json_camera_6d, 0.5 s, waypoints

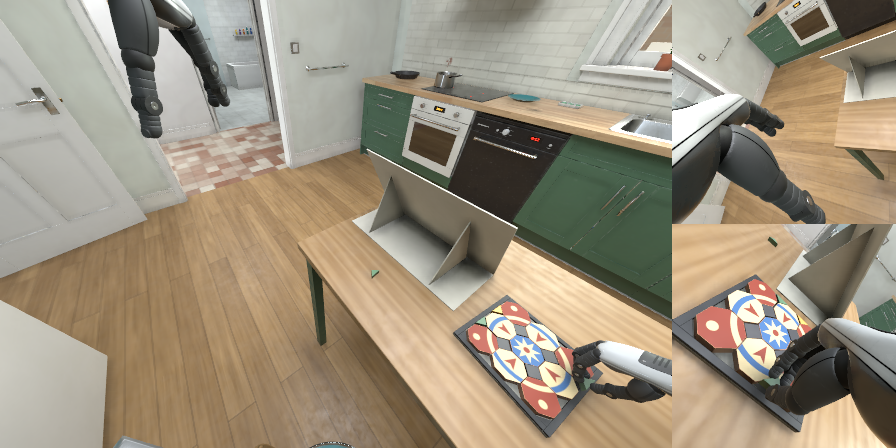R 475 293 419, 1 74 67, -47 -59 66, 6, tips 15 35 124, 24 57 125, 6 55 125. L -169 -134 261, 0 74 67, -19 66 -73, 96, tips 15 12 123, 21 -106 124, 4 -106 125. Base. Camera 542, 0 -75 -67
{"right": {"position": [0.475, 0.293, 0.419], "rotation": [-0.881, 0.320, -0.349, -0.473, -0.586, 0.658], "gripper": 0.006, "thumb": [0.015, 0.035, 0.124], "index": [0.024, 0.057, 0.125], "middle": [0.006, 0.055, 0.125]}, "left": {"position": [-0.169, -0.134, 0.261], "rotation": [0.982, 0.126, -0.139, -0.188, 0.655, -0.732], "gripper": 0.096, "thumb": [0.015, 0.012, 0.123], "index": [0.021, -0.106, 0.124], "middle": [0.004, -0.106, 0.125]}, "base": [0.000, 0.000, 0.000]}

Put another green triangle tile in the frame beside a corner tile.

{"right": {"position": [0.474, 0.297, 0.426], "rotation": [-0.881, 0.320, -0.350, -0.474, -0.586, 0.658], "gripper": 0.000, "thumb": [0.015, 0.041, 0.123], "index": [0.023, 0.054, 0.125], "middle": [0.006, 0.052, 0.124]}, "left": {"position": [-0.169, -0.134, 0.261], "rotation": [0.982, 0.126, -0.140, -0.188, 0.654, -0.733], "gripper": 0.096, "thumb": [0.015, 0.012, 0.123], "index": [0.021, -0.106, 0.124], "middle": [0.004, -0.106, 0.125]}, "base": [0.000, 0.000, 0.000]}
